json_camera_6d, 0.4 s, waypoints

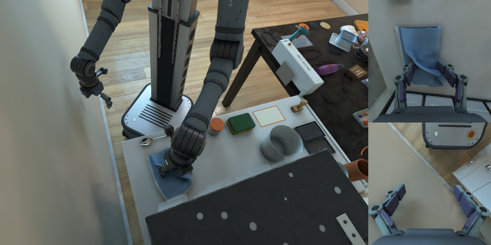R -398 -97 906, -13 47 87, 90 43 -10, 106. L -35 155 635, -20 49 85, 89 -28 37, 63. Camera 1450, 13 -47 -87
{"right": {"position": [-0.398, -0.097, 0.906], "rotation": [0.420, -0.772, 0.476, 0.898, 0.429, -0.097], "gripper": 0.106}, "left": {"position": [-0.035, 0.155, 0.635], "rotation": [-0.419, -0.826, 0.378, 0.886, -0.281, 0.368], "gripper": 0.063}}

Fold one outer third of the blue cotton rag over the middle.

{"right": {"position": [-0.398, -0.097, 0.906], "rotation": [0.420, -0.772, 0.477, 0.898, 0.428, -0.098], "gripper": 0.106}, "left": {"position": [-0.039, 0.156, 0.636], "rotation": [-0.418, -0.827, 0.375, 0.885, -0.279, 0.371], "gripper": 0.065}}
